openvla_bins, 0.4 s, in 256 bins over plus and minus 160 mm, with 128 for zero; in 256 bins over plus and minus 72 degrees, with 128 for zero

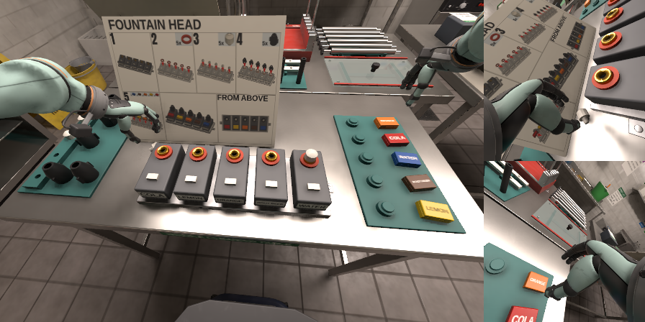R 423 -173 469, 3 59 81, 35 -76 55, 59, tips 13 3 105, 18 75 105, 4 75 105. L -246 -70 475, 3 59 81, -69 60 -41, 39, tips 13 -14 104, 17 -65 105, 3 -65 106. Base. Head 5 37. Camera 403, -3 -59 -81

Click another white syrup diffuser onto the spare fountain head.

128 128 128 128 128 128 188 128 128 128 128 128 128 128 128 128 132 145 147 137 130 130 122 128 128 128 128 128 128 128 128 128 128 128 128 128 128
